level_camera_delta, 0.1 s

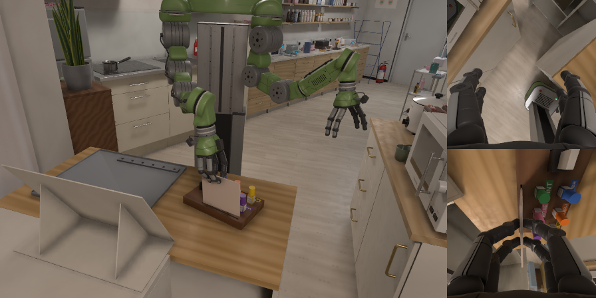R -7 519 855, 20 97 -13, 55 0 83, 0, tips 18 -7 146, 18 8 146, -18 7 146, -18 -7 146. L 484 419 1075, 14 98 -16, -91 6 -41, 126, tips 18 74 147, 18 -74 147, -18 -74 147, -18 74 147. Base. Camera 672, 2 43 90, 100 -4 0

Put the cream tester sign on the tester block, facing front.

R500506500500500500501t500516492i500478488m500478488r500522489 L500500500500500500500 B500500500
